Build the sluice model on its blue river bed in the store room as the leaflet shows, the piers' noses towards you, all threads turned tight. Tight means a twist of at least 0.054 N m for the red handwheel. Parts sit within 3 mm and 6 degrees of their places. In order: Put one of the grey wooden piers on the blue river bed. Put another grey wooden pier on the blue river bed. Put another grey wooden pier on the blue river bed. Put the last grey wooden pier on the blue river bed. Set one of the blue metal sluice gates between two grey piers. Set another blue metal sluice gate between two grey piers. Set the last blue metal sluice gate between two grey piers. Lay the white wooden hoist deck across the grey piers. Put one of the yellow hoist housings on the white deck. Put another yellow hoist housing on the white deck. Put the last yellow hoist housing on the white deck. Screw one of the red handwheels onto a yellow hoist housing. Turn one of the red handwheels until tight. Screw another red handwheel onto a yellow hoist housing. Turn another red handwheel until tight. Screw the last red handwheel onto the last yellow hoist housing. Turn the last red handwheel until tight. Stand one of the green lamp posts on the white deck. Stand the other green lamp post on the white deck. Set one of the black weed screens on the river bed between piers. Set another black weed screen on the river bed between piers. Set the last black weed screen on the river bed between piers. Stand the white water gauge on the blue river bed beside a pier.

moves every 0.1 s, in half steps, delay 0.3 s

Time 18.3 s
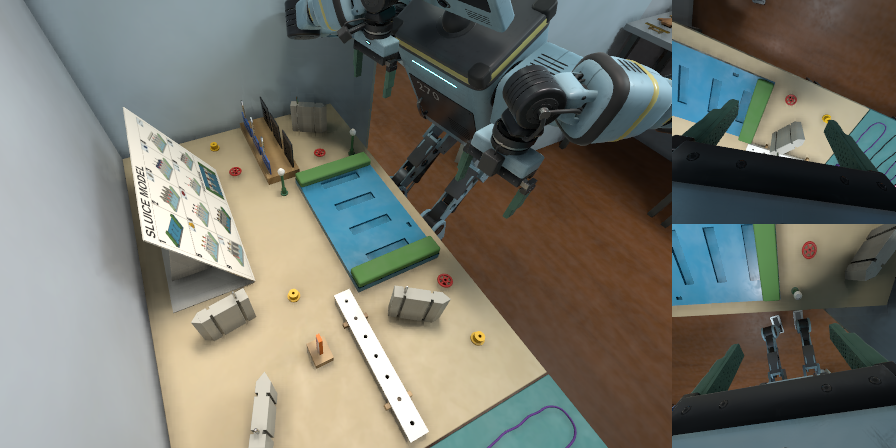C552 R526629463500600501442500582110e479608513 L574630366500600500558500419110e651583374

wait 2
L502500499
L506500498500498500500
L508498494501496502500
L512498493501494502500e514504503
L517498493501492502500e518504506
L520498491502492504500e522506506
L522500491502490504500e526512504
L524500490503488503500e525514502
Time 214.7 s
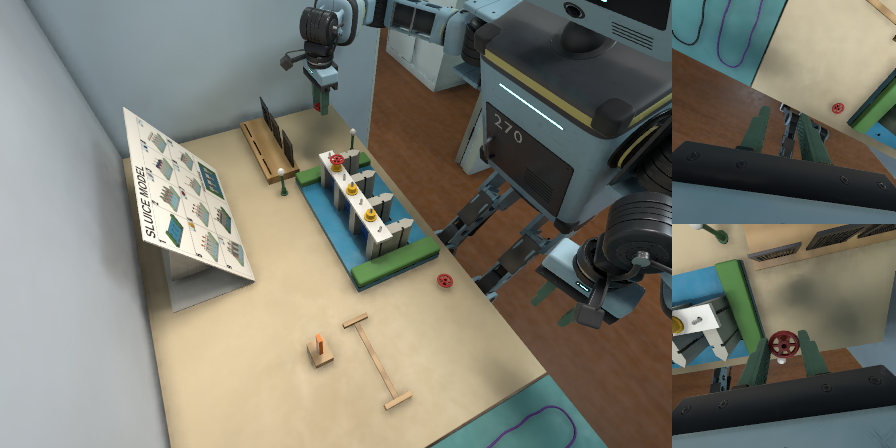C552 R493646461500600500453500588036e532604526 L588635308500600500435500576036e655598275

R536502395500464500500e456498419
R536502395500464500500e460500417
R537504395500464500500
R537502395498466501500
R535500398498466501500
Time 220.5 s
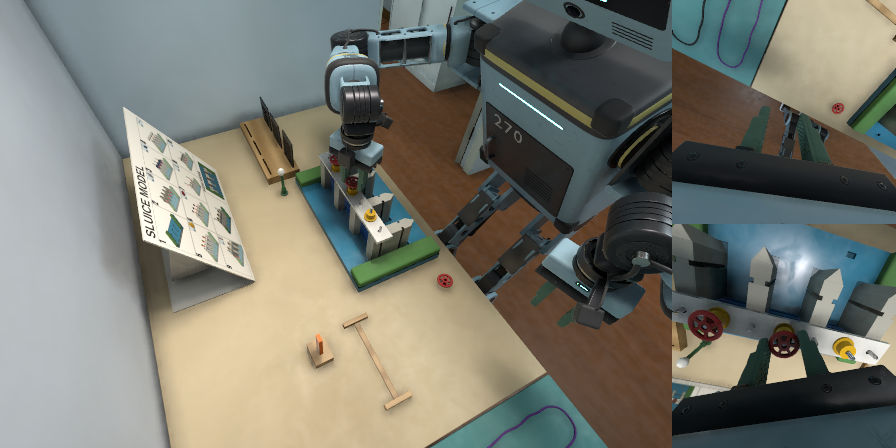C552 R513655398500600500573500431036e512612474 L588635308500600500435500576036e655598275

R500500500500610500500
R500500500500610500500e499484503
R500500500500608500500
R498500501498606501500e499492503
R500500500500594500500
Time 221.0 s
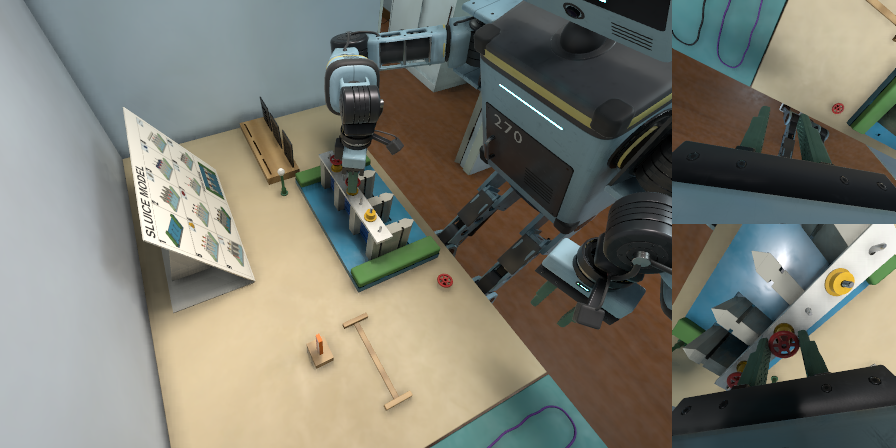C552 R513655398500600501477501403036e512614474 L588635308500600500435500576036e655598275

R500498500500576500500
R500500500500542500500
R500500500500514500514
R500500500500502500512
hold
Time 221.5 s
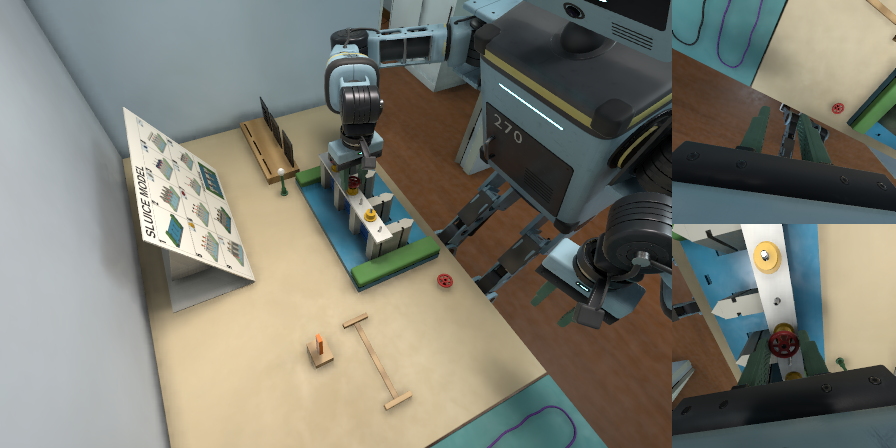C552 R513655398500600501409501459036e512611474 L588635308500600500435500576036e655598275

hold
hold
hold
R500500500500470500500
R500500500500436500500
R500500500500410500500
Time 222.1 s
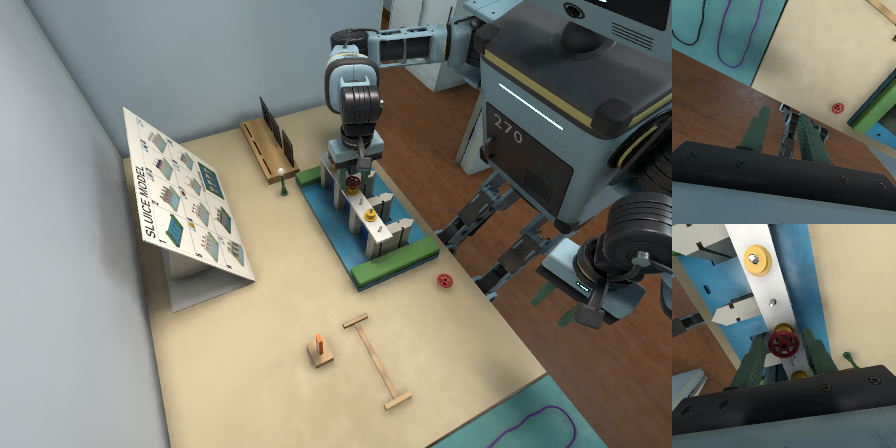C552 R513655398500600501407501464048e512612474 L588635308500600500435500576036e655598275

R500500500500396500500
R500500500500390500500
R500500500500386500500e499488503
R500500500500386500500
R500498500500388500500
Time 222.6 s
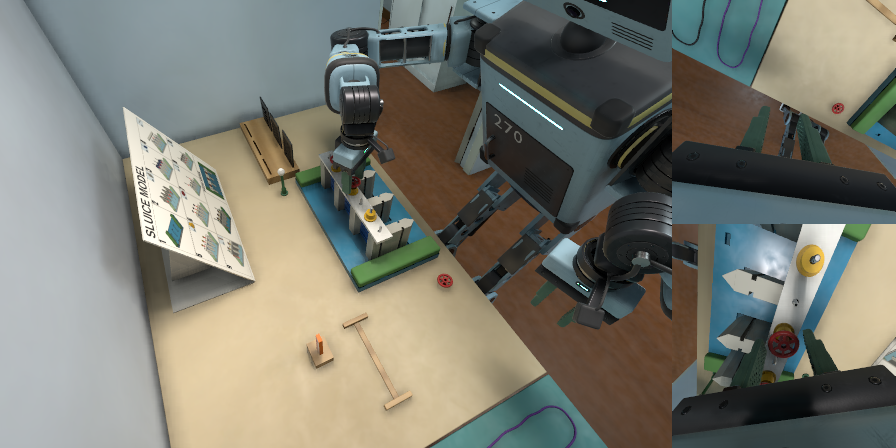C552 R513655398500600501455501411048e512611474 L588635308500600500435500576036e655598275

R500500500500388500500
R500500500501386502500
R500500500501388502500
R500500500502388499500
R500500500502388499500
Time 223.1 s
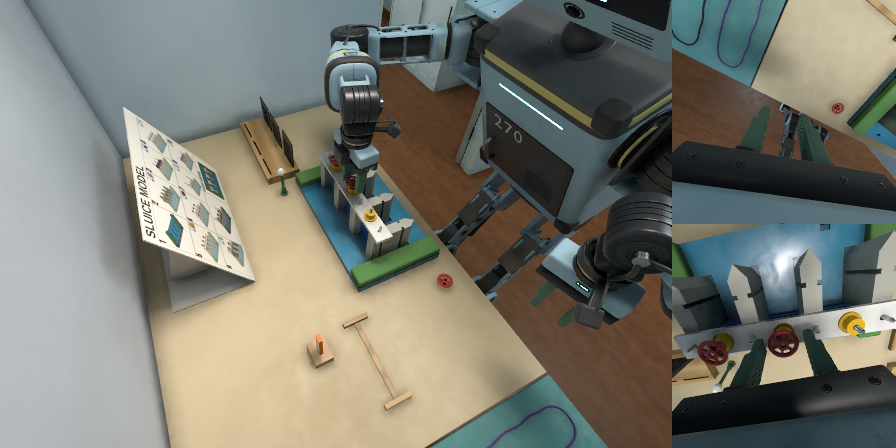C552 R513655398500600500557500418048e511609474 L588635308500600500435500576036e655598275

R499500498500386500500
R500500500500388500500e499490503
R500500500500388500500
R500498500500388500500
R500500500502388499500
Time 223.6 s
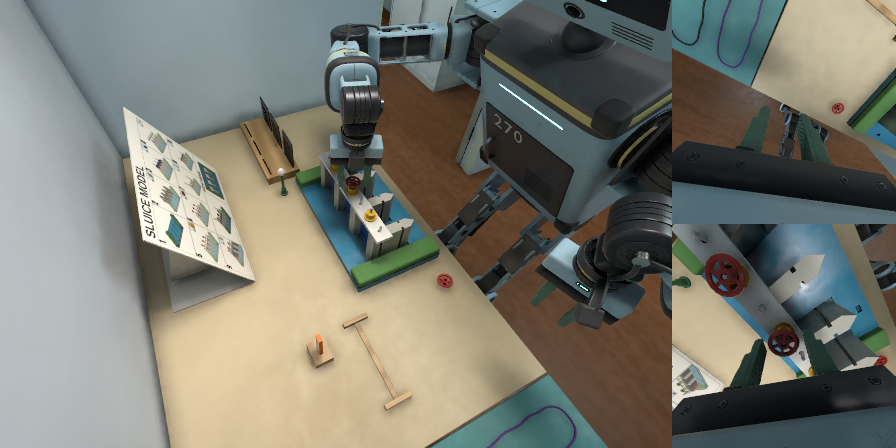C552 R513655398500600501599500512048e511609474 L588635308500600500435500576036e655598275

R500500500502388499500
R500500500500388500500
R500500500500388500500
R500502500502386499500
R500502500502386499500e500492500
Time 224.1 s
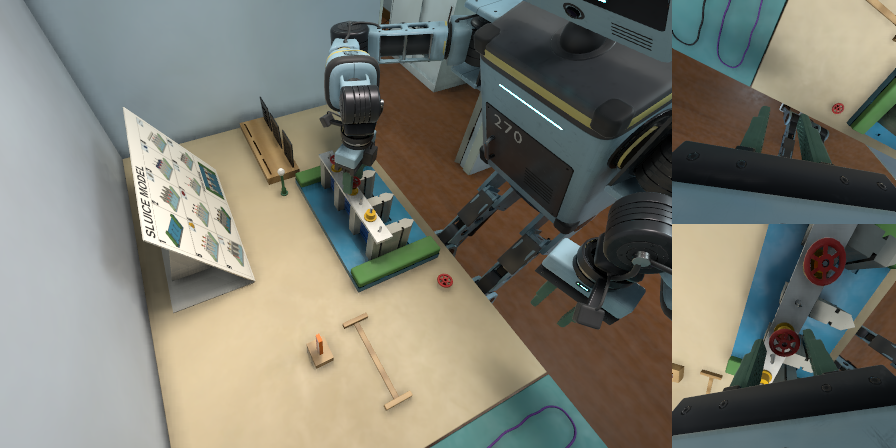C552 R513655398500600501537499593048e511608474 L588635308500600500435500576036e655598275

R500500500500388500500
R500498500500388500500
R500500500500390500500
R500500500500404500500
R500500500500424500497
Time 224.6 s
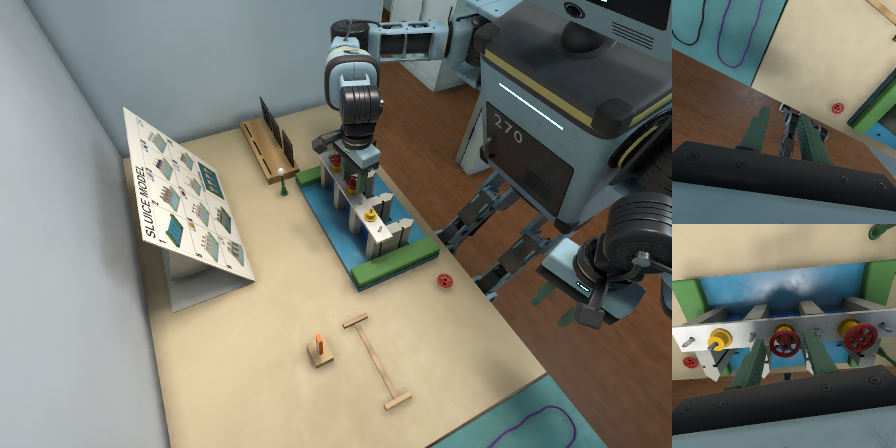C552 R513655398500600501436500577048e511606474 L588635308500600500435500576036e655598275

R500500500501456502500
R500500500501486502497
hold
R500500500500500500497
hold
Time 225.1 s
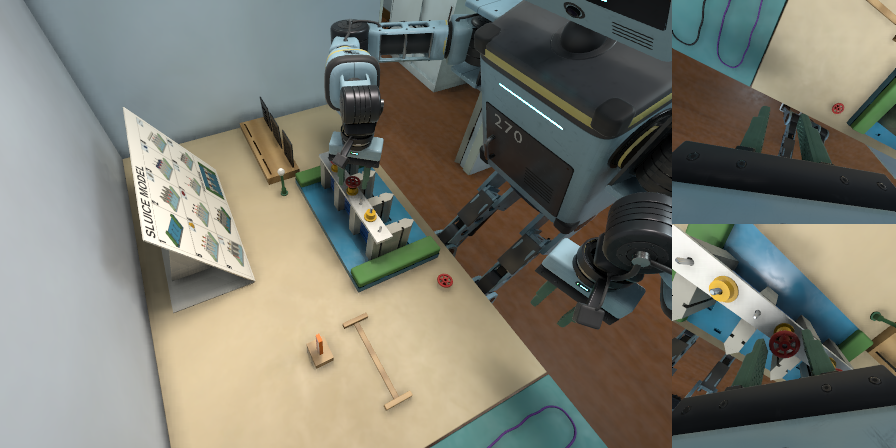C552 R513655398500600501402500520042e511607475 L588635308500600500435500576036e655598275

R500500500500500500497
hold
R500500500500502500497
hold
R500500500500504500500
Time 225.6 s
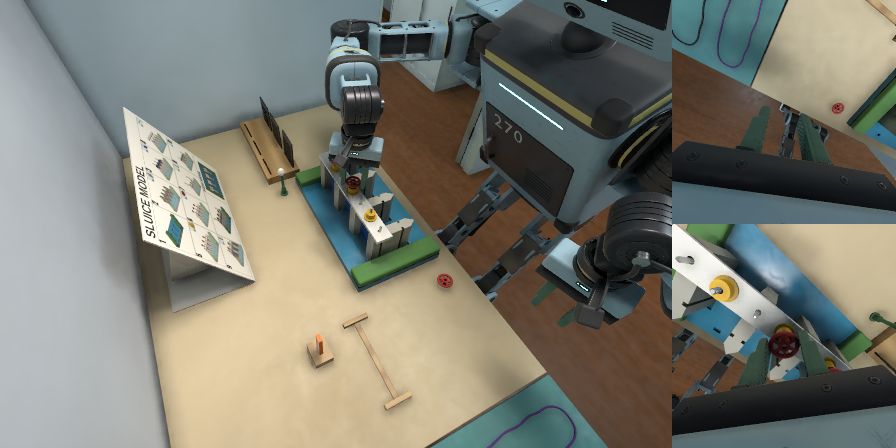C552 R513655398500600501402500519036e511607474 L588635308500600500435500576036e655598275

R500500500500528500500
R500500500500558500500
R500500500499584498500e500496500
R500500500497600499500
R500500500498604501500
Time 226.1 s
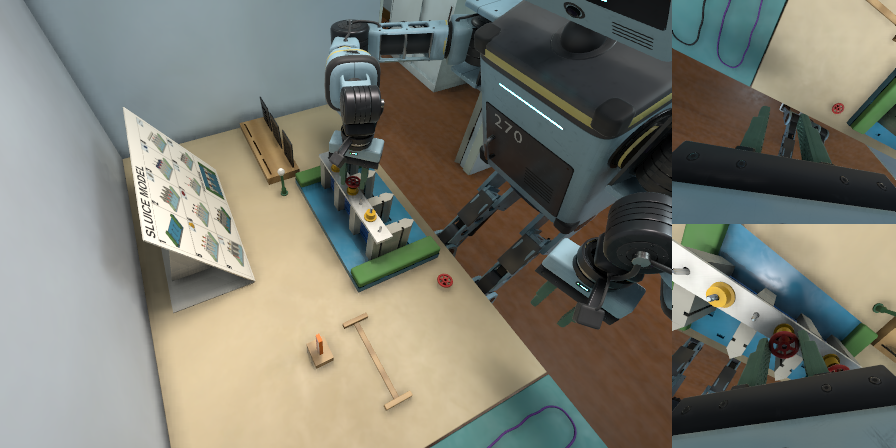C552 R513655398500600501406500535036e511607474 L588635308500600500435500576036e655598275

R500500500500604500500
R500500500500606500500
R500500500500606500500
R500500500500608500500
R500500500500608500500e499498498
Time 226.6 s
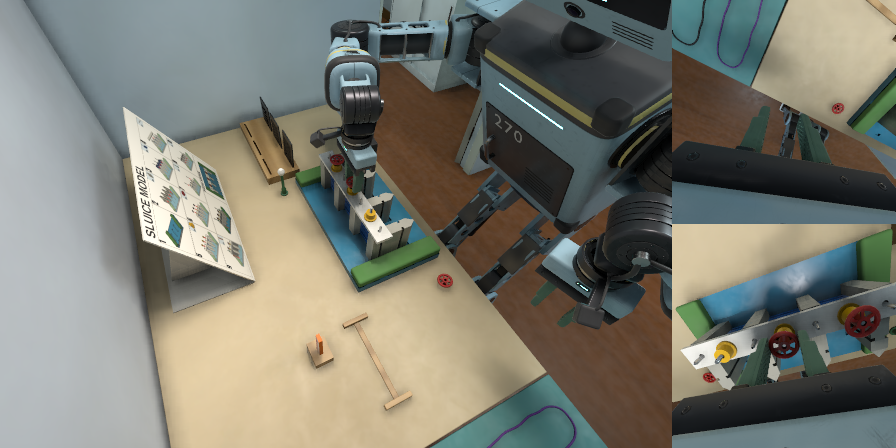C552 R513655398500600501474499597036e511607475 L588635308500600500435500576036e655598275

R500500500498606501500
R500500500498606501500
R500500500498606501500
R500500500500606500500
R500500500500606500500
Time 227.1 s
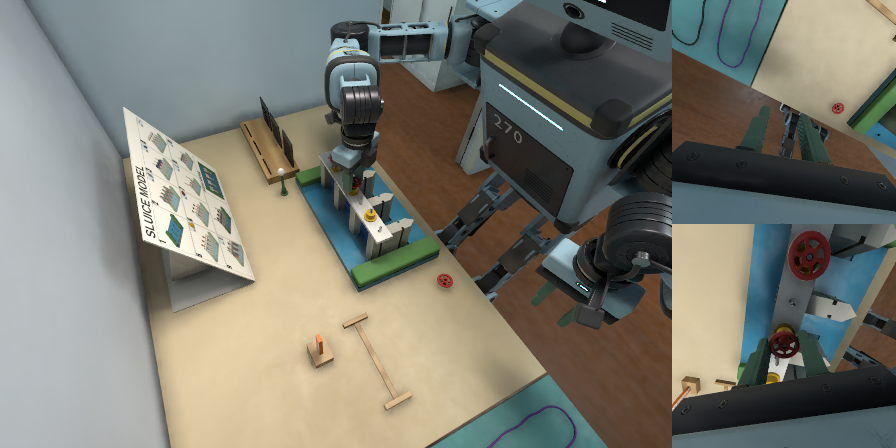C552 R513655398500600501569499573036e511607474 L588635308500600500435500576036e655598275

R500500500498606501500e500496500
R500500500498608501500
R500500500498608501500
R500500500500606500500
R500500500500606500500
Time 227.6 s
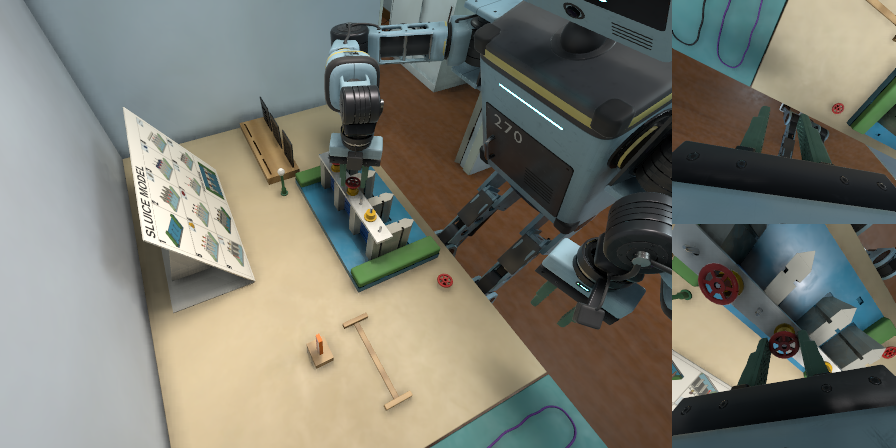C552 R513655399500600501598500479036e511608474 L588635308500600500435500576036e655598275

R500500500500606500500
R500500500498604501500
R500500500498590501500
R500500500500572500500
R499500498500540500500
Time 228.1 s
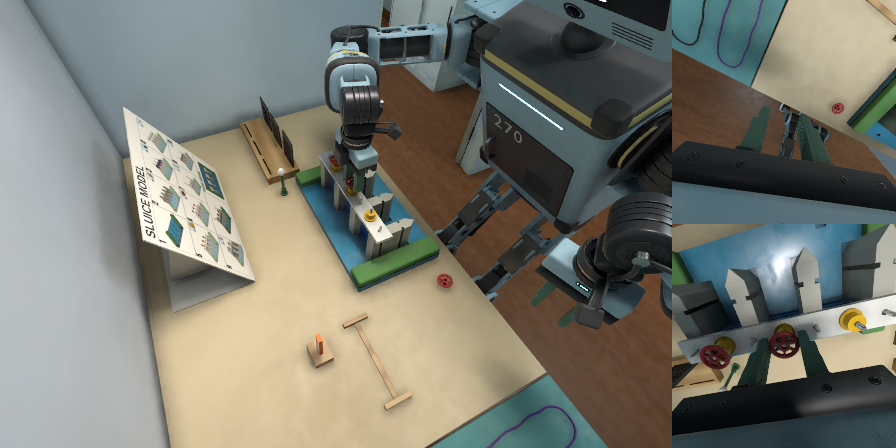C552 R513655399500600501534500406036e511610474 L588635308500600500435500576036e655598275

R499500498500512500512
hold
R500500500500500500500
hold
hold
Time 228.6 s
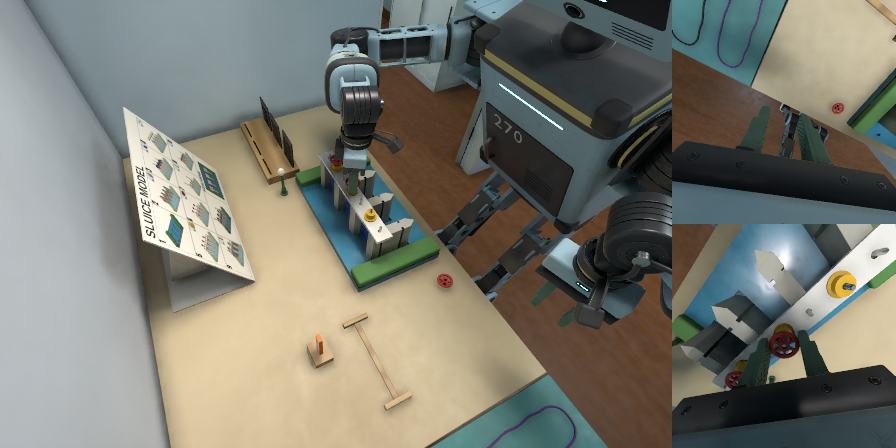C552 R513655398500600501491501400043e511611474 L588635308500600500435500576036e655598275

hold
hold
R500500500500470500500e499490503
R500500500500438500500
R500498500500416500500
R500500500500402500500
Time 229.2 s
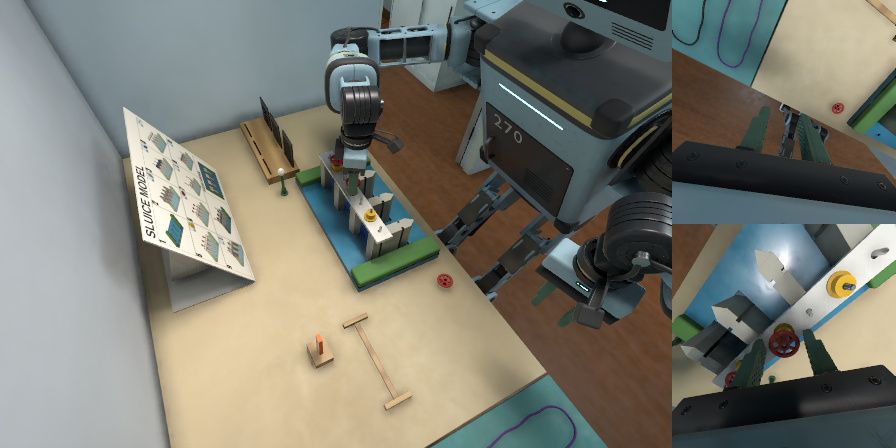C552 R513655398500600501494501400048e511611474 L588635308500600500435500576036e655598275

R498500501500396500500
R500500500500394500500
R500500500501392502500
R500500500501392502500
R500500500502394499500
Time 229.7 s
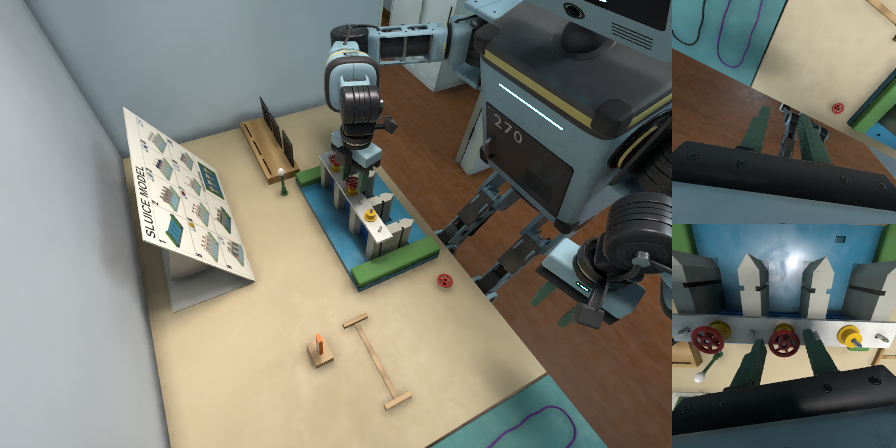C552 R513655398500600500573500431048e511609474 L588635308500600500435500576036e655598275

R500500500502394499500
R500500500500394500500e499490498
R500500500500392500500
R500500500500392500500
R500500500502394499500
